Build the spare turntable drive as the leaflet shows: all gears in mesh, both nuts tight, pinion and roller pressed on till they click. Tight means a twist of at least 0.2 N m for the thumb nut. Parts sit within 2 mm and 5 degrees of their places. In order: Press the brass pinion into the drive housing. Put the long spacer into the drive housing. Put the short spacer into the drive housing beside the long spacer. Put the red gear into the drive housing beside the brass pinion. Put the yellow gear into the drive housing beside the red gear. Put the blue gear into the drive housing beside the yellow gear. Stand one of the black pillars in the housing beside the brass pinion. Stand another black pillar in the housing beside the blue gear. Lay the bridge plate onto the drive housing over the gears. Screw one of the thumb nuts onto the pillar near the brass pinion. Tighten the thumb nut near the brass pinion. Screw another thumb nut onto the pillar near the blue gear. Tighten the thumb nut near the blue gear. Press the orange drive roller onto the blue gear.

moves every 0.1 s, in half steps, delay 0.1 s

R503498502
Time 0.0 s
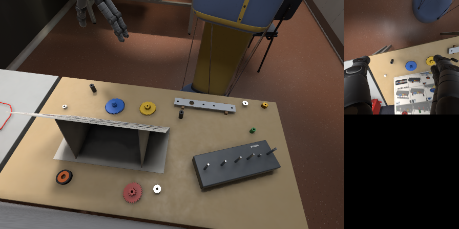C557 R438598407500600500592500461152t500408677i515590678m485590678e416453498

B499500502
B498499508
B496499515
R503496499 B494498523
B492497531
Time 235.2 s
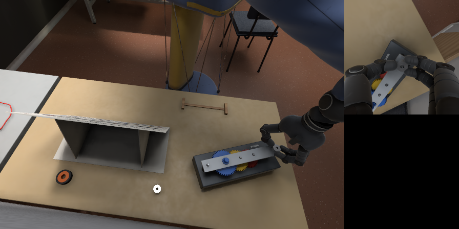C557 R596641308499600499565500424014t500479658i515515660m485517660e504510346

hold
R499496502500500500500
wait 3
Rt500505498i500496498m500495497
Rt500502499i500498499m500498499
Rt500499500i500501500m500501500
Rt500498500i500502500m500502500
Rt500497500i500503500m500503500
Rt500496500i500504500m500504500
Rt500495500i500508500m500505500
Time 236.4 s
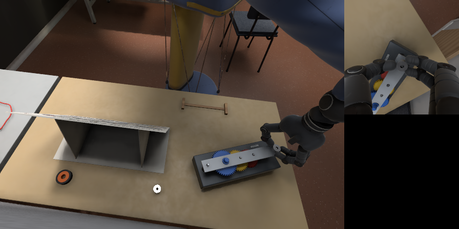C557 R596641307499600499564500423021t500476659i515518660m485520660e504510346

R500496504t500499500i500508500
Ri500506500m500503500
Ri500502500
Ri500499500
Ri500499500
hold
R499496502500486500500
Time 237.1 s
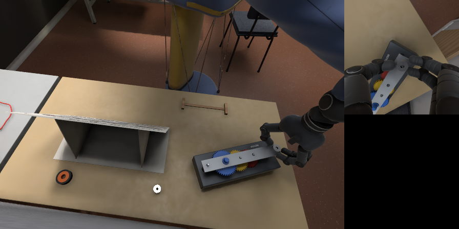C557 R596641308499600499564500423027t500474659i515524660m485524660e504510346

R499496502500470500500
R499496502498448499500
R498496503498428499500
R498496503500416500500
R501496503500410500500
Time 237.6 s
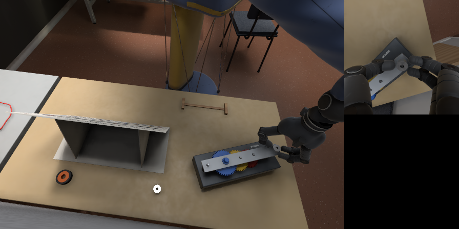C557 R595641307500600499591499459027t500474659i515524660m485524660e505507347

R501496503500404500500e521466503
R499496502500402500500
R499494502500402500500
R497496501500402500500
R499496502500400500500
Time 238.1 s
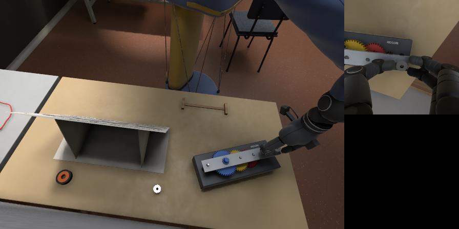C557 R596641307501600500588499547027t500474659i515524660m485524660e509498348

R502496501500400500500
R502496501500400500500
R501496503498402499500
R499496502498402499500
R499496502500400500500
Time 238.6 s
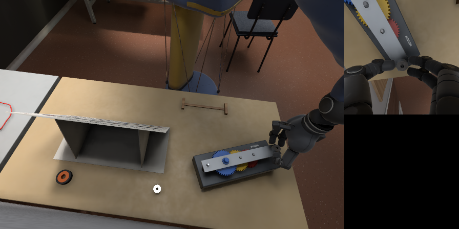C557 R596641307501600500505500600027t500474659i515524660m485524660e516489350

R501494503500402500500
R501494503498408499500
R500496504498414499500
R500498504500412500500e522490501
R500496504500404500500
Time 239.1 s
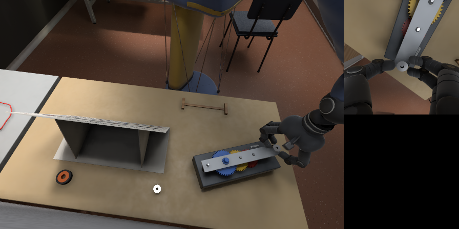C557 R596641307500600501433500574027t500474659i515524660m485524660e524481352

R500496504500398500500
R501494503500396500500
R500496504500396500500
R500496504499396497500
R500496504499400497500
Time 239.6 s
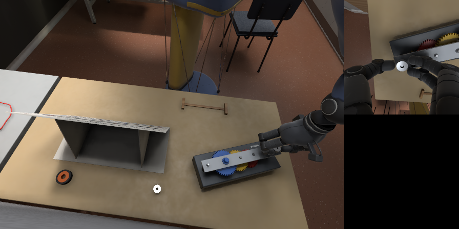C557 R596641307499600501401499487027t500474659i515524660m485524660e536472355

R498496503500408500500
R498498503500424500500e509506496
R499498502498444499500e476524486
R496498502498466499500
R500496504500484500500
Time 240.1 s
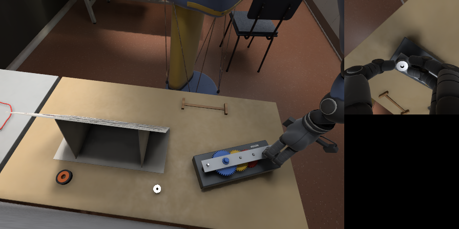C557 R596641307500600500433500426027t500474659i515524660m485524660e538470356

hold
hold
hold
R499496502t500505500i500495500m500495500
hold
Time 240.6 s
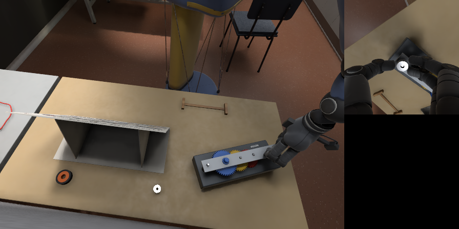C557 R596641308500600500436500423027t500475659i515524660m485524660e539470356

Ri500495500m500495500
Rt500498500i500495500m500495500
Ri500495500m500495500
Ri500495500m500495500
Ri500495500m500500499
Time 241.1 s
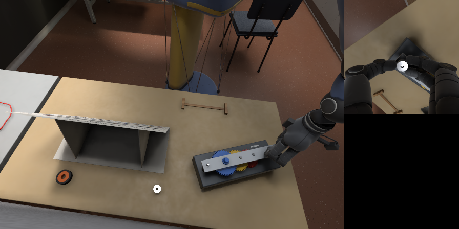C557 R596641307500600500436500423018t500476659i515516660m485516660e539470356

Rt500502499i500499499m500499499
Rt500505498i500498498m500497498
Rt500507497i500497497m500495498
Rt500505498i500497498m500496498
Ri500496499m500495499
Rt500504499
R501494503
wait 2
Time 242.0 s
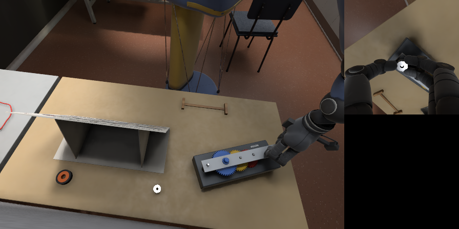C557 R596641307500600500436500423014t500479658i515515660m485516660e539470356

R500496504500506500500
R500496504500516500500
R501496503500530500500m500495497
R501496503500542500500t500505498i500496498m500494497
R501496503500552500500t500505497i500495497
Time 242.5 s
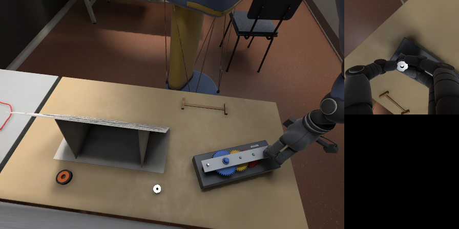C557 R596641307500600501419500442013t500479658i515515660m485516660e536472355

R501496503500560500500t500506497
R501496503500562500500e470534485
R501496503500564500500
R501496503500564500500
R501496503499564502500
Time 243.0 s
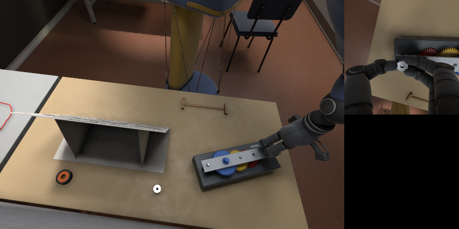C557 R596641307500600501400500496013t500480658i515514660m485516660e527478353

R500496504499564502500
R500496504500566500500
R500496504500566500500
R498496503500566500500i500496498m500493496
R501496503500556500500
